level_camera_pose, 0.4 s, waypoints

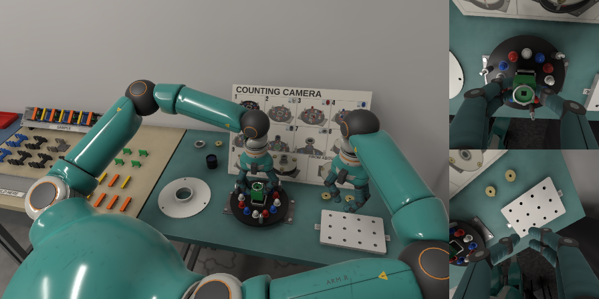R 239 653 530, 0 100 0, 71 0 -71, 13, tips 0 -15 146, 12 15 146, -12 15 147. L 31 706 636, 0 100 1, 97 0 -26, 28, tips 0 23 145, 12 -23 147, -12 -23 147. Base. Camera 789, -6 65 76, 100 9 0
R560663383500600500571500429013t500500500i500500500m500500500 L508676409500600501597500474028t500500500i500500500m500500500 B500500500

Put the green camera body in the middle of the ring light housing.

R560663383500600500571500429014 L508679409500600501597500474013t500483494i500514496m500514496
